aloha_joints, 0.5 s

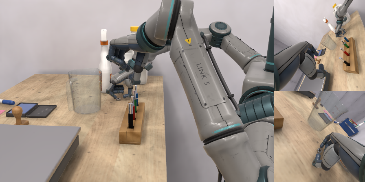R joints 127 33 56 94 -55 -46 24, 600 -30 5, 3 3 -100, 76 65 4, 10, tips 18 28 104, 18 68 105, 6 36 87, -9 31 78, -18 32 70. L joints 151 101 85 123 -41 -99 27, 389 318 208, 38 -6 -92, -78 52 -35, 15, tips 18 -24 104, 17 -72 105, 6 -36 87, -9 -32 79, -18 -32 70. Torso joints 655. Camera 71 908 381, 41 -86 -30, -90 -43 0
[2.631, 1.767, 1.477, 2.155, -0.722, -1.724, 0.476, 0.17, 0.018, -0.024, 0.104, 0.017, -0.072, 0.105, 0.006, -0.036, 0.087, -0.009, -0.032, 0.079, -0.018, -0.032, 0.070, 2.217, 0.577, 0.976, 1.637, -0.968, -0.796, 0.415, 0.10, 0.018, 0.028, 0.104, 0.018, 0.068, 0.105, 0.006, 0.036, 0.087, -0.009, 0.031, 0.078, -0.018, 0.032, 0.070, 0.655]

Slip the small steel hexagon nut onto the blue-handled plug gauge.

[2.630, 1.767, 1.476, 2.155, -0.722, -1.723, 0.475, 0.17, 0.017, -0.024, 0.105, 0.018, -0.072, 0.105, 0.006, -0.036, 0.087, -0.009, -0.031, 0.078, -0.018, -0.033, 0.070, 2.175, 0.571, 0.994, 1.611, -0.993, -0.792, 0.409, 0.11, 0.017, 0.028, 0.103, 0.017, 0.068, 0.105, 0.006, 0.036, 0.087, -0.009, 0.031, 0.077, -0.018, 0.032, 0.071, 0.655]
